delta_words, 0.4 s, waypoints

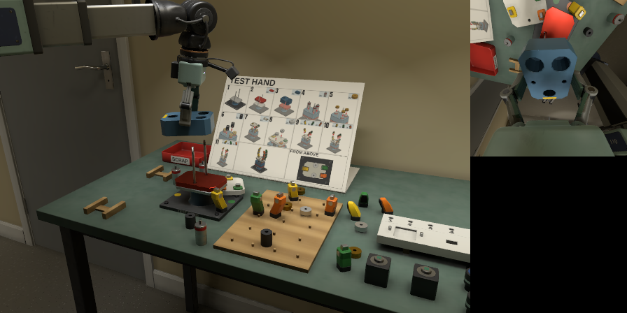R -116 236 917, -14 99 3, -9 1 -100, 78. Base. Camera 456, -1 35 94, 100 2 0

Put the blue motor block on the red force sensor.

R right 81 up 1 near 45 cw 20 tipleft 2 close 10 B500500500
